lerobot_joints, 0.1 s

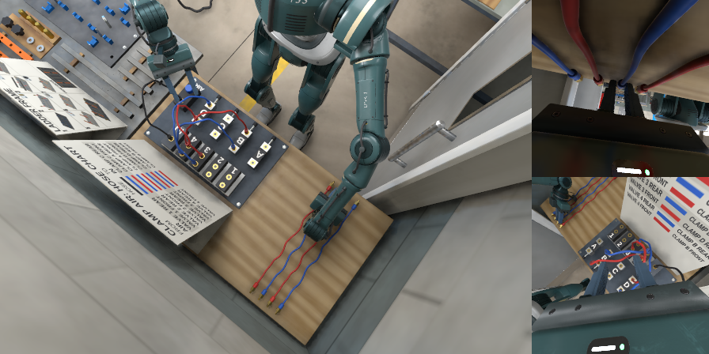R joints 93 48 -80 117 91 -62 11, 456 -66 319, 31 54 -79, 87 -50 0, 44. L joints 70 43 -117 44 109 -104 -2, 349 453 16, -79 -1 -62, 0 -100 0, 16. Torso joints 489. Base. Camera 640 366 1208, -15 -12 -98, -62 79 0
{"right_j1.pos": 93.2, "right_j2.pos": 48.3, "right_j3.pos": -80.3, "right_j4.pos": 117.3, "right_j5.pos": 90.6, "right_j6.pos": -62.1, "right_j7.pos": 10.8, "right_grip.pos": 40, "left_j1.pos": 70.1, "left_j2.pos": 42.7, "left_j3.pos": -116.7, "left_j4.pos": 44.1, "left_j5.pos": 109.2, "left_j6.pos": -103.9, "left_j7.pos": -1.8, "left_grip.pos": 15, "t1.pos": 488.7, "forward.pos": 0.0, "left.pos": 0.0, "turn_left.pos": 0.0}

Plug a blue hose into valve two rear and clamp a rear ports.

{"right_j1.pos": 93.2, "right_j2.pos": 48.3, "right_j3.pos": -80.3, "right_j4.pos": 117.3, "right_j5.pos": 90.6, "right_j6.pos": -62.1, "right_j7.pos": 10.8, "right_grip.pos": 40, "left_j1.pos": 70.1, "left_j2.pos": 42.7, "left_j3.pos": -116.7, "left_j4.pos": 44.1, "left_j5.pos": 109.2, "left_j6.pos": -103.9, "left_j7.pos": -1.8, "left_grip.pos": 0, "t1.pos": 488.7, "forward.pos": 0.1, "left.pos": 0.1, "turn_left.pos": 0.0}
